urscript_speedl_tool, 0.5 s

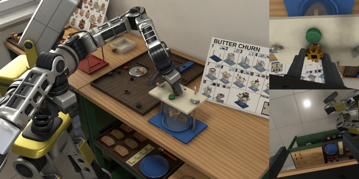R -259 638 747, 0 100 0, -71 0 70, 110. L 117 773 1074, 35 92 18, -45 0 89, 33. Base. Camera 970, -4 58 81, 100 7 0

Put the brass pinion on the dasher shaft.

speedl(in_tool([0.000, 0.000, 0.000, 0.00, 0.00, 0.00]), a=5) # right
rq_move(0) # right
speedl(in_tool([0.004, -0.001, 0.009, 0.00, 0.00, 0.00]), a=5) # left
rq_move(192) # left
set_base([0.000, 0.000, 0.000])
